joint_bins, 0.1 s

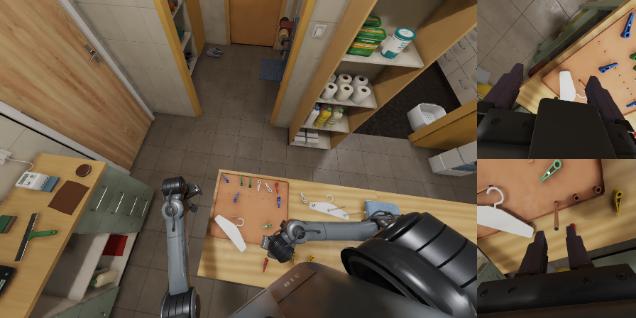R joints -19 39 -51 125 -44 -80 -28, 91 -126 216, 0 0 -100, -75 -66 0, 30. L joints 8 -3 -19 92 -1 -100 21, 453 96 266, 0 0 -100, 0 -100 0, 94. Torso joints 772. Base. Camera 211 -30 1042, 35 -21 -91, -51 -86 0

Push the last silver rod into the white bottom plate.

139 132 115 123 134 133 132 81 128 128 128 128 128 128 128 255 128 128 128 128
